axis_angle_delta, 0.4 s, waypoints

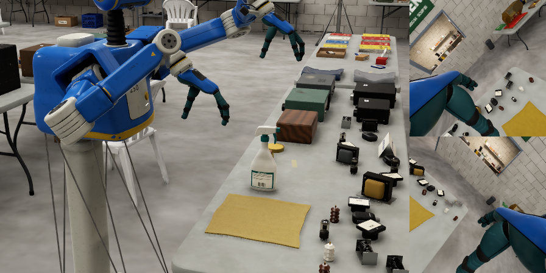R 482 -311 1229, 0 0 -100, 100 0 0, 96, tips 15 -12 123, 21 106 124, 4 106 125. L 610 46 1342, 0 0 -100, -100 0 0, 96, tips 15 12 123, 21 -106 124, 4 -106 125. Base. Camera 960 -1643 1670, -32 89 -33, 94 34 0

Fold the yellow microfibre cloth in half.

right position: -0.1 0.2 0.1; rotation: -0.95 -0.27 0.18 0.1
left position: 0.0 0.2 0.0; rotation: -1.00 -0.03 -0.02 0.1
base: 0.6 -2.7 1.6
